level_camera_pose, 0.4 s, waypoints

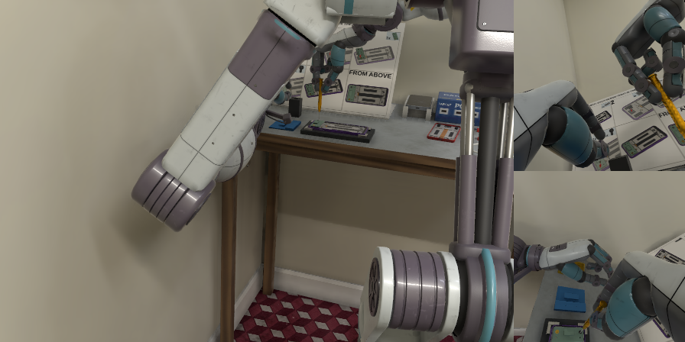R 186 314 1443, -14 99 -3, -74 -9 67, 0, tips 22 46 153, 25 67 155, 9 56 78. L 96 348 1527, 44 36 82, 4 91 -42, 0, tips 22 -45 154, 25 -71 155, 9 -55 93. Base. Camera 1254, 1 37 93, 100 -3 0
R546578611486599497426491567000t500500500i500500500m500500500 L524587632544536582504591458000t500500500i500500500m500500500 B500500500

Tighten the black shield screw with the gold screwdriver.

R546578611484599495420490559000t503518493i503482493 L524587632544536582504591458001i500500501m500499500
